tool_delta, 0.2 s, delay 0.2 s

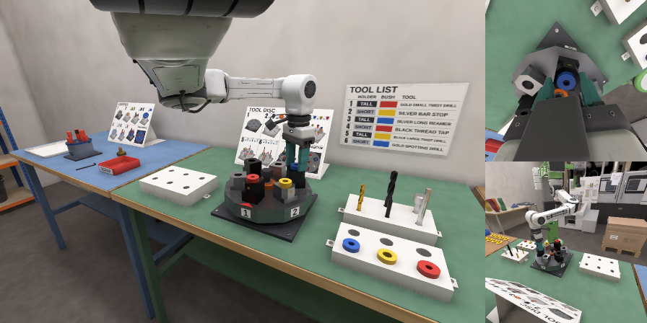R 158 265 651, 0 100 0, 40 0 -92, 51. Base. Camera 415, -1 36 93, 100 4 0

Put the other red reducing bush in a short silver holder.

R506539458500500500497 B500500500
